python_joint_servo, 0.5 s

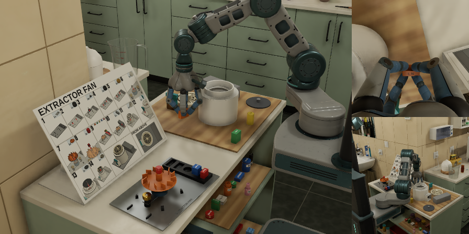R joints 50 -81 29 96 0 55 4, 525 80 72, 0 0 -100, 90 43 0, 18, tips 0 -19 156, 17 0 155, 0 18 155, -22 0 156. Torso joints 526. Base. Camera -175 1287 797, 46 -75 -47, -86 -51 -1
arm.servo_j([0.881, -1.407, 0.509, 1.674, 0.002, 0.955, 0.078])
arm.gripper.move(0.018)
arm.move_thumb(0.000, -0.019, 0.156)
arm.move_index(0.017, 0.000, 0.155)
arm.move_middle(0.000, 0.018, 0.155)
arm.move_ring(-0.022, 0.000, 0.156)
torso.move(0.526)
base.move(0.000, 0.000, 0.000)

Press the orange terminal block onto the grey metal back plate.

arm.servo_j([0.848, -1.541, 0.351, 1.780, 0.002, 1.010, 0.177])
arm.gripper.move(0.003)
arm.move_thumb(0.000, -0.005, 0.149)
arm.move_index(0.003, -0.002, 0.148)
arm.move_middle(-0.002, 0.001, 0.146)
arm.move_ring(0.000, -0.002, 0.143)
